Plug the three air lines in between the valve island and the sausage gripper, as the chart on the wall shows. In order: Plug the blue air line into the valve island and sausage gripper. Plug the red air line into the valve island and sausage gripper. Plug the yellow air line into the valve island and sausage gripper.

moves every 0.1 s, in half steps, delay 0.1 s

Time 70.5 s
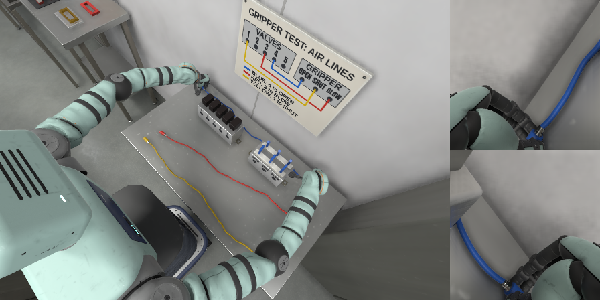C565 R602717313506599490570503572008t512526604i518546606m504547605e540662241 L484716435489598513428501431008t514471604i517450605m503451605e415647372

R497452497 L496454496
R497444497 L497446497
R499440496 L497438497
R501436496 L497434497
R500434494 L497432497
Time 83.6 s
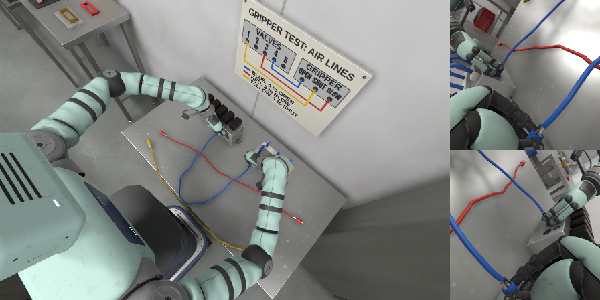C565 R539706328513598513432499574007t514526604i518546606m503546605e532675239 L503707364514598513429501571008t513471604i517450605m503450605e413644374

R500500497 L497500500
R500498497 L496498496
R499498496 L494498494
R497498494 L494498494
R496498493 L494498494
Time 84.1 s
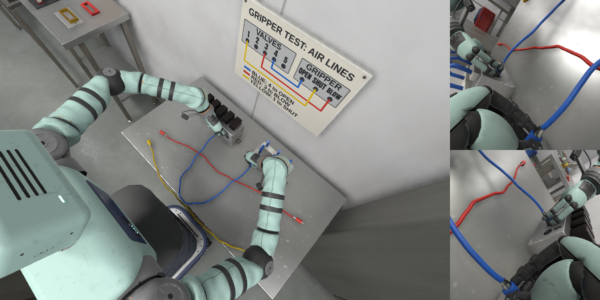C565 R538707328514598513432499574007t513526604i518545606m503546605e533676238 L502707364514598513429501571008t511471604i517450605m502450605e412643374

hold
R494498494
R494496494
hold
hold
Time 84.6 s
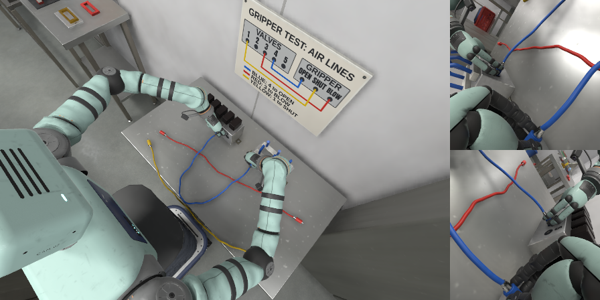C565 R538707327514598513433500574007t511526604i518545606m503546606e533676237 L502707364514598513429501570008t511471604i517450605m502450605e411643375

hold
R497496497 L497496497
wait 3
R497496497 L497496497
hold
hold
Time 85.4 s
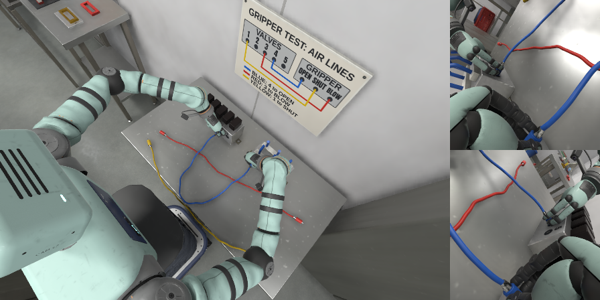C565 R538707327514598513433500574007t511526604i518545606m503547606e533676237 L502707364514598513429501571009t511471604i517450605m502449606e411643374

Lt505467482i499525487m502513494
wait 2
Rt508533484i497470481m501493497
hold
Rt507532485i498474484m500494497 Lt505468483i498523488m500512495
Rt503516495i498485493m500497499 Lt502483494i499512496m500506498
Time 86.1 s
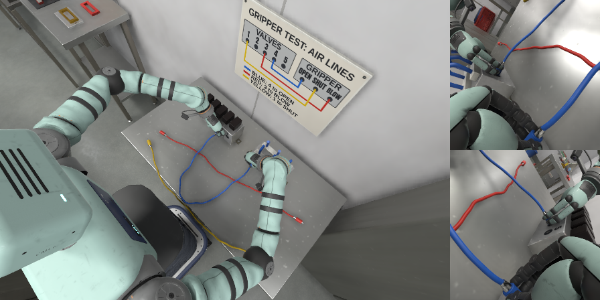C565 R538707327514598513433500574007t512526604i518545606m504546606e533676237 L502707364514598513429501570009t511471604i518450605m504449606e411643374

Rt499500500i500501500m499500500 Lt500501500i499500500m500501500
Rt500499500m500501500 Li500499500m500499500
Rt500500499i498502500m500502500 Lt500501500i500498500m500498500
Rt500499500i499502500m500503500 Lt500501499m500498499
Rt500498500i499503500m500504500 Lt500502499i500497499m500497499
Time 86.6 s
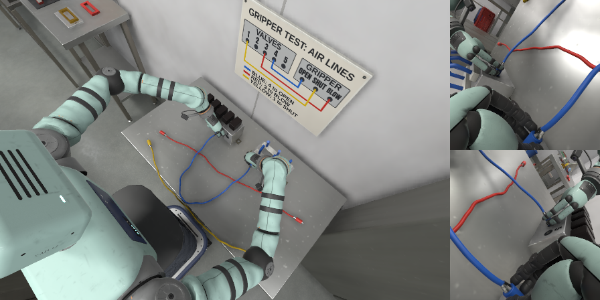C565 R538707327514598513433500574012t511523604i519547606m503548606e533676237 L502707364514598513429501571014t511474605i518448606m504447606e411643374

Rt501493500i499512499m500510500 Lt501509500i500492500m500492500
Rt501490499i499516499m500514499 Lt501511500i500489500m500489500
Rt501493500m500511500 Lm500492500
Rt501497500i500507500 Lt501505500
Rt501500500m500502500
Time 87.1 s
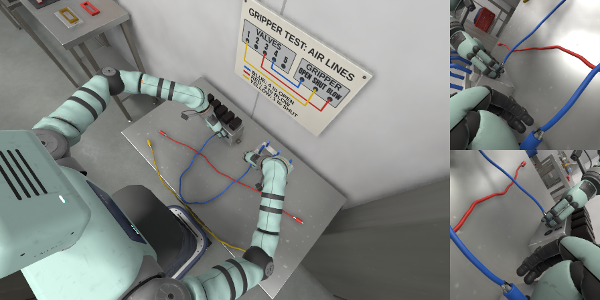C565 R538707327514598513432500574036t512514604i517563605m503563605e533676237 L502707364514598513429501571035t512484604i518437606m504437605e411643374

Lt501500500
Rt500501500
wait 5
R497494497 L497494497
R494488494 L494490491
R492482491 L492484489
R489478491 L493476490
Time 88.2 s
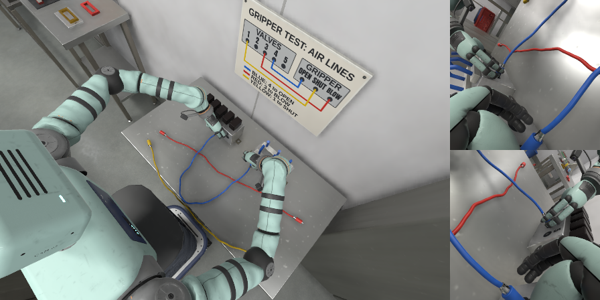C565 R538705327514598513432500574036t513515604i518564605m503563605e533676237 L501706363514598513429501571036t513484604i518436606m504436605e411642375

R490476493 L493472493
R493474493 L492472491
R493476493 L492476491
R494480494 L494482494
R496486496 L497488494
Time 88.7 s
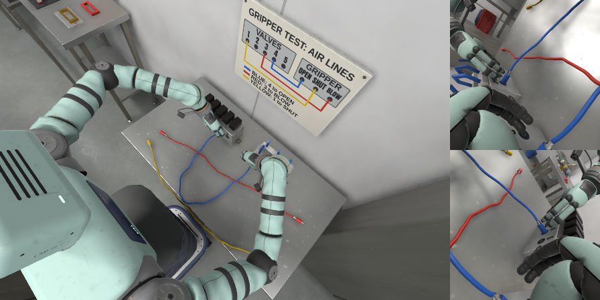C565 R536699325514598513433500574036t513515604i518564605m503563605e535674235 L500700361514598513429501571036t513484604i518436606m504436605e409638376

L499492499
L499496499
hold
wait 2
R499496496 L497496500500498500500
R502498493500502500500 L494496500500496500500
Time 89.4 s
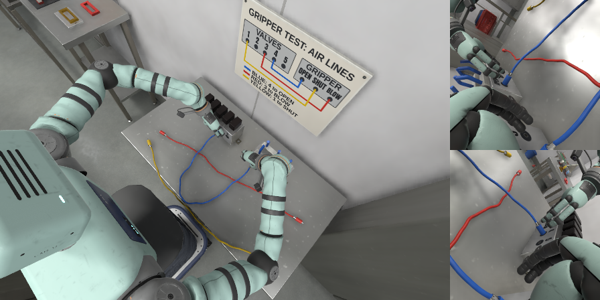C565 R535698325514598513432500574036t513515604i518564605m503563605e535673235 L500699361514598513429501570036t513484604i518436606m504436605e408637376

R506498489500506500500 L490496501500494500500
R509496483500508500500 L486496503500490500500
R510496476500510500500 L480496503500486500500
R515498472500512500500 L476496504500482500500
R519496468500516500500 L472496505500478500500
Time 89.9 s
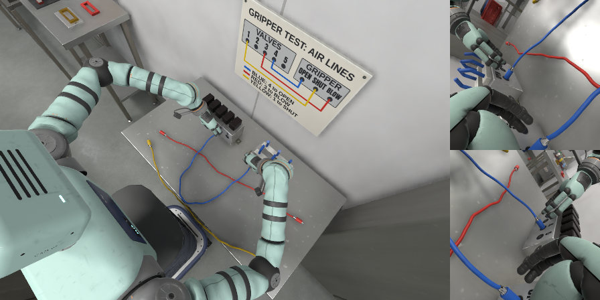C565 R538698320514598512438500578036t513515604i518564605m503563605e536674231 L496698362512598514422501563036t513484604i518436606m504436605e405635377

R520496464499518501500 L467496507500474500500
R525498459499520501500 L465496509499472501500
R526498458500522500500 L465496509499470501500e472474502
R526498458500524500500 L463496508500468500500
R526496458500524500500e496506462 L462496507500468500500
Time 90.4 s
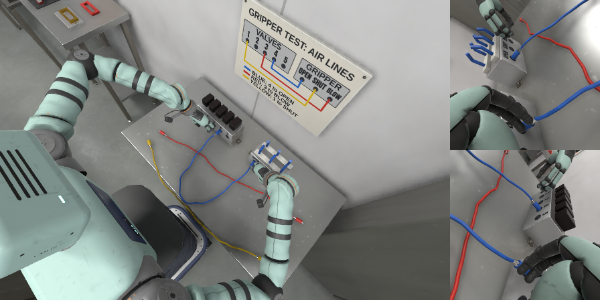C565 R545699309516598508457499590036t513515604i518564605m503563605e537674217 L486698366508598517407501537036t513484604i518436606m504436605e394628378

R527496459500522500500 L460496505499468501500
R527500462500522500500 L460498505499468501500
R527498462499522501500 L463498505500468500500
R526496464499522501500 L466498505500470500500
R527496465500522500500 L465498504499470501500
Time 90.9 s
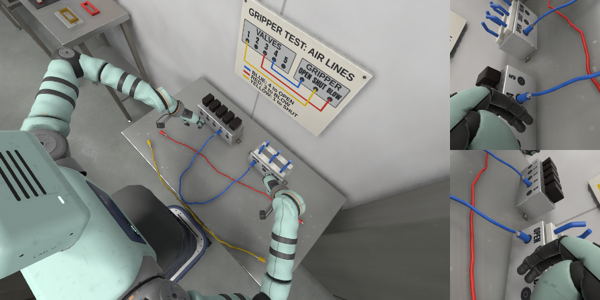C565 R552698299516599505475499597036t513515604i518564605m503563605e536674208 L476698367503598517401501510036t513484604i518436606m504436605e386628378

R527496465500522500500 L463496502499468501500
R525498465500522500500 L463496502500468500500
R523498466499524499500 L465498501500468500500
R523498466499524501500e492502477 L463498500500468500500
R527500465500524500500 L463500500500468500500
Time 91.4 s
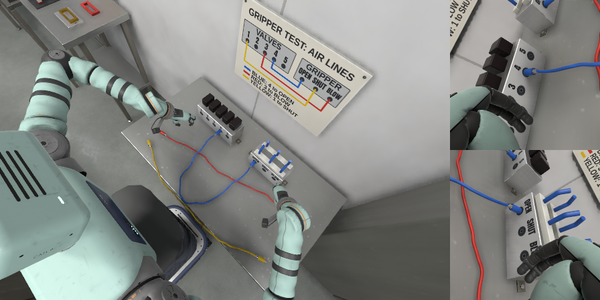C565 R560698289517599501497500600036t513515604i518564605m503563605e535673199 L466698369497599517402501479036t513484604i518436606m504436605e378629377

R530504468500524500500 L460502499500470500500
R534506469500524500500 L458506497499470501500
R540506472500524500500 L455510497499468501500
R543510472500524500500 L453512498500468500500
R543514475500524500500 L455514497500470500500
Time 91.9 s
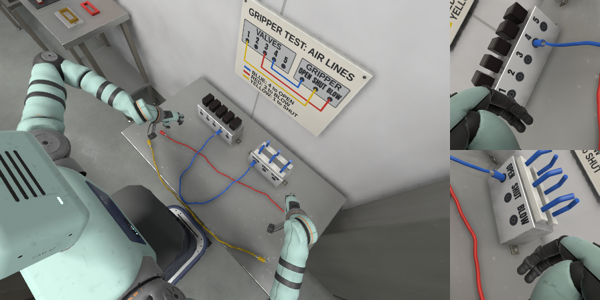C565 R571701280516599497523499597036t513515604i518564605m503563605e533673193 L454701369492599514414501448036t513484604i518436606m504436605e371631375

R541516479500524500500 L458516494500470500500
R540516481499524499500 L460516494500470500500
R537518481499524499500 L462518495500470500500
R530518485500524500500e491516508 L468520495499468501500e504514501
R521518490500524500500 L477520497499470501500e514518503
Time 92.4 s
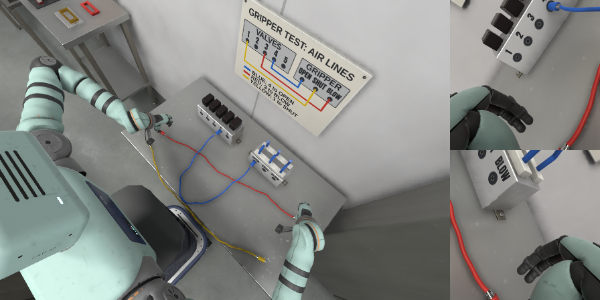C565 R581707274514599493545500589036t513515604i518564605m503563605e532675194 L443706368489599511434501425036t513484604i518436606m504436605e369634374

R511518494500520500500 L487520498500476500500e517520503
R503516497501514499500 L494520497500482500500
R500518497 L497520497500490500500
R499518499499502499500 L497520500
R496516499 L499518501
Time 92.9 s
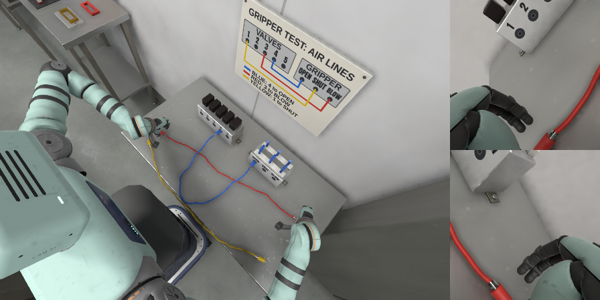C565 R583713274513599492555500584036t513515604i518564605m503563605e530679195 L441712368488599509445500416036t513484604i518436606m504436605e372639375

R496516499500500500500 L500516500
R497514500 L500514500
R499508499 L499510499
R499504499 L499504499
R499502499 L499500499
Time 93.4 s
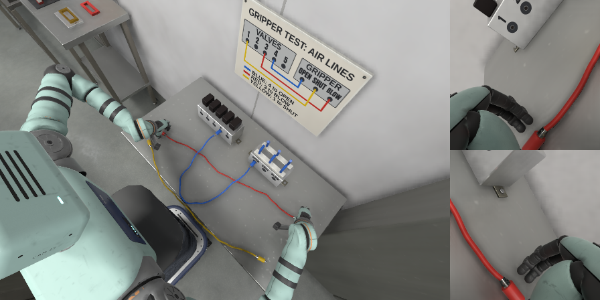C565 R583716274513599492554500584036t513515604i518564605m503563605e529680195 L441716368488599509445500417036t513484604i518436606m504436605e372642375

hold
L499498499
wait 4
L500498500
hold
hold
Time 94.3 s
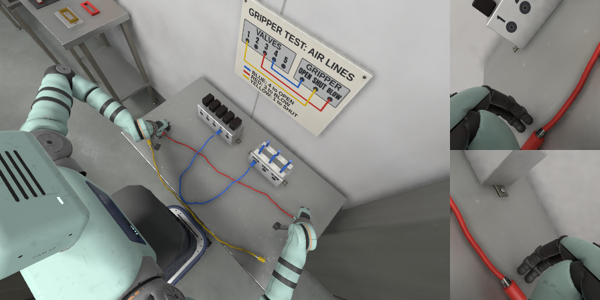C565 R583717274513599492555500584036t513515604i518564605m503563605e528680195 L442717368488599509445500417036t513484604i518436606m504436605e373642375

L497498500
hold
hold
R499498499
R499502499 L497500497
R497504500
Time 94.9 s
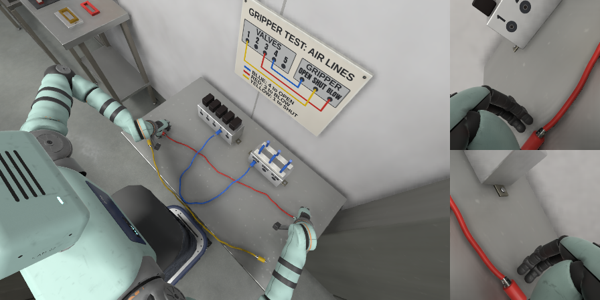C565 R583717274513599492555500584036t513515604i518564605m503563605e528680195 L442717368488599509445500417036t513484604i518436606m504436605e373642374

R497502500 L496500499
R499502499
hold
hold
Rt500503500i500497500m500497500 L500498500t500498500i500504500m500503500
Rt500505500i500495500m500495500 Lt500496500i500506500m500505500
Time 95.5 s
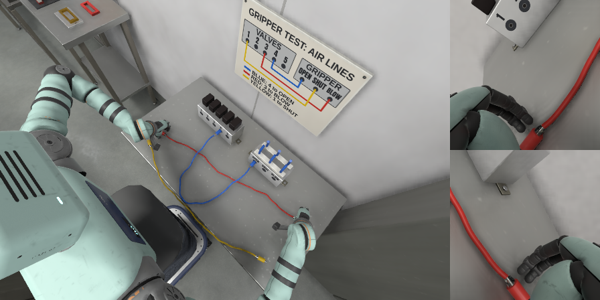C565 R583718274513599492555500584036t513515604i518564605m503563605e528681195 L441717368488599509445500417036t513484604i518436606m504436605e372642374

Rm500495500 Lt500496500m500505500
Rt500504500i500495500m500495500 Lt500496500i500506500m500505500
Rt500504500i500495500m500495500 Lt500497500i500506500m500505500
Rt500504500i500495500m500495500 Lt500497500i500506500m500505500
R499500499t500504500i500494500m500495500 Lt500496500i500507500m500505500
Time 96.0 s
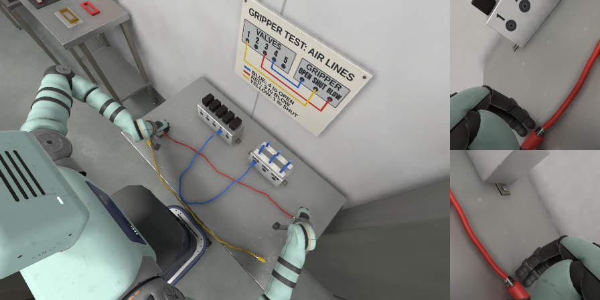C565 R583718274513599492555500584023t513522604i517558606m503555605e528681195 L441717368488599509445501417023t513479604i518445606m504444605e372642374

Rt500504500i500494500m500495500 Li500507500m500505500
Rt500504500i500494500m500495500 Lt500496500i500507499m500505500
Rt500504500i500493500m500495500 Lt500496500i500508499m500505500
Rt500499500i500493500m500499500 Lt500501500i500503499m500505500
Ri500492500 Lm500506500
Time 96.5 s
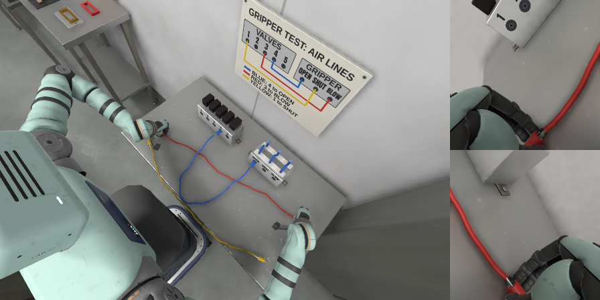C565 R583718274513599492555500584012t513525605i517551606m503550606e528681195 L441717368488599509445501417012t513476605i518452606m504451606e372642374

Rt500508498i500493498m500496499 Lt500491498i499506498m500502499
Rt502523492i499486493m501492496 Lt502476492i499514495m500504497
Rt504534484i499480488m501489494 L499498499t504465484i498521490m500508494
Rt505536482i499478488m501488494 Lt505464482i498523487m500511493
Li497524487m501512494
